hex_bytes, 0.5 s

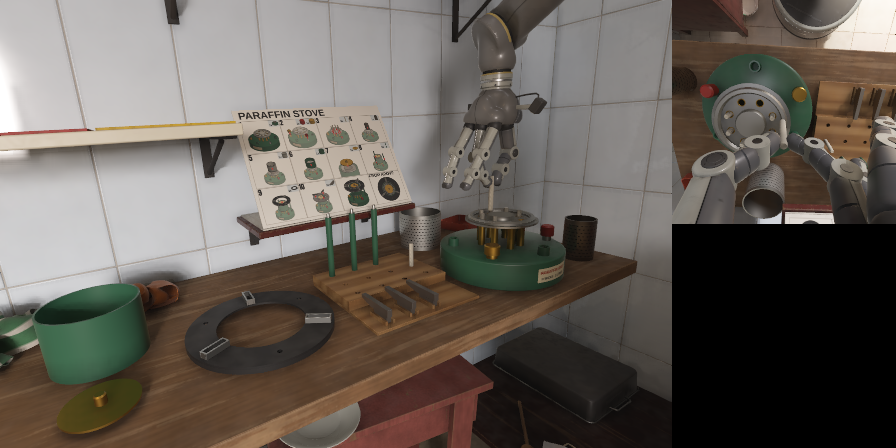R 324 123 792, -1 100 0, -88 -1 -48, 5, tips 0 -16 176, 30 108 170, 0 12 178, -30 96 176. Base. Camera 355, -2 25 97, 100 6 0

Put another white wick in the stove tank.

8C14FD84C800800800FFF800800800800800800800800800800800800800800800
